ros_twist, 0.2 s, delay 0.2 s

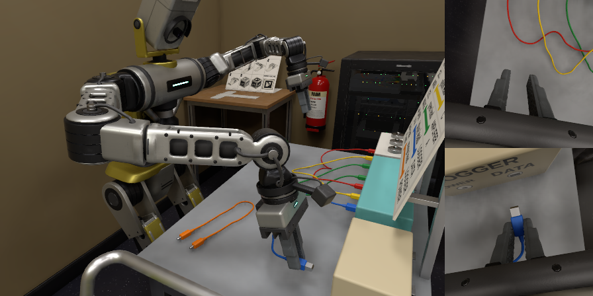R 580 -290 905, 28 0 -96, 0 -100 0, 15. L 415 294 1028, 29 1 -96, 1 -100 -1, 25. Base. Camera 701 -727 1292, -49 79 -37, 86 51 -3

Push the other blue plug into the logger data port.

right_twist: {linear: {x: 0.049, y: -0.022, z: -0.006}, angular: {x: 0.00, y: 0.00, z: 0.00}}
right_gripper: {position: 0.000}
left_twist: {linear: {x: 0.000, y: 0.000, z: 0.000}, angular: {x: 0.00, y: 0.00, z: 0.00}}
left_gripper: {position: 0.025}
cmd_vel: {linear: {x: 0.000, y: 0.000}, angular: {z: 0.00}}
